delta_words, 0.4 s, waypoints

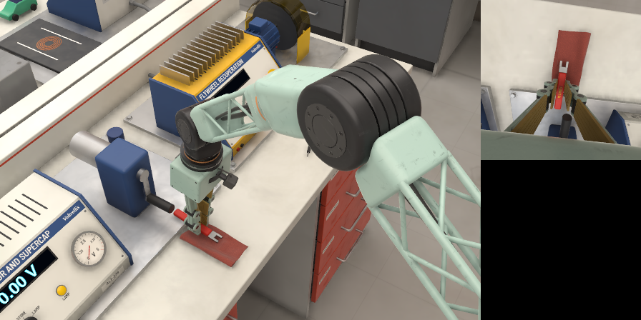R -134 1096 910, -11 99 8, -57 0 -82, 19. Camera 1130, -2 70 71, 100 3 0

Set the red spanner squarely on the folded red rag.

R right 4 up 8 near 3 tipnear 1 tipright 1 close 11
